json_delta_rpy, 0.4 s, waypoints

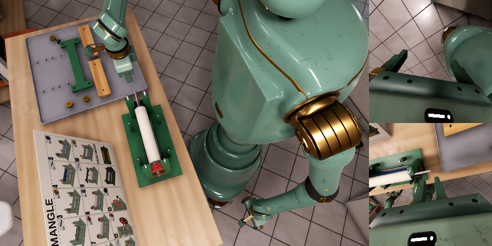R 403 -199 1062, -2 1 -100, -1 -100 -1, 22. L 75 344 521, 1 0 -100, 0 -100 0, 110. Base. Camera 402 331 1765, -15 -39 -91, -94 35 1

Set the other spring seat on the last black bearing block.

{"right": {"position": {"x": -1.2, "y": -143.5, "z": -23.9}, "rotation": {"roll": -0.3, "pitch": -0.4, "yaw": 1.3}}, "left": {"position": {"x": 0.0, "y": 0.0, "z": 0.1}}, "base": {"forward": 0.1, "left": 0.2, "turn_left": 0.0}}
